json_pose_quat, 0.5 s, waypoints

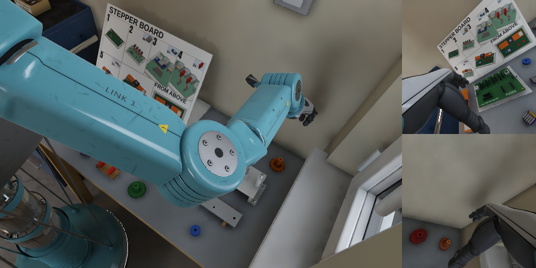R 390 -657 211, 0 0 -100, 70 -71 0, 96, tips 15 -12 123, 21 106 124, 4 106 125. L 282 -31 168, 0 0 -100, -100 0 0, 96, tips 15 12 123, 21 -106 124, 4 -106 125. Base. Camera -119 -539 786, 57 12 -81, 31 -95 7
{"right": {"position": [0.390, -0.657, 0.211], "rotation": [0.001, 0.925, 0.380, 0.001], "gripper": 0.096, "thumb": [0.015, -0.012, 0.123], "index": [0.021, 0.106, 0.124], "middle": [0.004, 0.106, 0.125]}, "left": {"position": [0.282, -0.031, 0.168], "rotation": [0.000, 0.707, -0.707, 0.000], "gripper": 0.096, "thumb": [0.015, 0.012, 0.123], "index": [0.021, -0.106, 0.124], "middle": [0.004, -0.106, 0.125]}, "base": [0.000, 0.000, 0.000]}

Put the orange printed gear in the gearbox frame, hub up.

{"right": {"position": [0.390, -0.657, 0.201]}, "left": {"position": [0.282, -0.030, 0.168]}}
